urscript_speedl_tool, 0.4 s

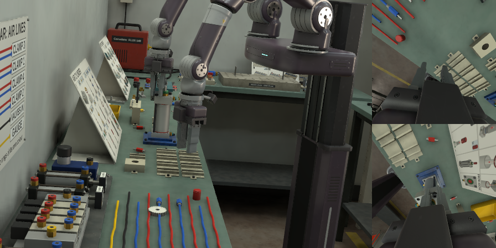R -70 360 2011, 0 100 0, -99 0 14, 17. L 41 432 1596, 0 100 0, -57 0 82, 39. Base. Camera 543, 2 22 97, 100 -9 0

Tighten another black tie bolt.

speedl(in_tool([0.002, -0.001, -0.001, -0.01, 0.01, -0.07]), a=5) # right
rq_move(254) # right
speedl(in_tool([0.000, 0.000, 0.000, 0.00, 0.00, 0.00]), a=5) # left
rq_move(150) # left
set_base([0.000, 0.000, 0.000])
